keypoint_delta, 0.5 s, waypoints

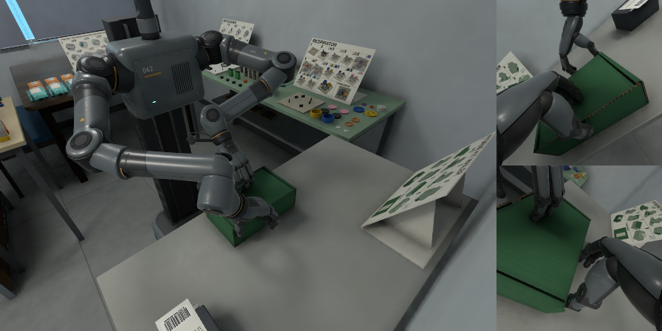R -8 590 468, 0 100 0, 83 0 56, 68, tips 17 4 124, 27 89 124, 6 89 124, -16 89 121. L -64 567 626, 6 99 -8, -63 10 77, 48, tips 17 -14 124, 26 -79 125, 6 -79 124, -16 -80 121. Base. Camera 1458, -2 62 78, 100 4 0

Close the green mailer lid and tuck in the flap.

R500500499497501499505501504t500500500i500500501m500500500r500500500 L501506499496500507502502500t500500500i500499500m500500501r500500500 B500500500
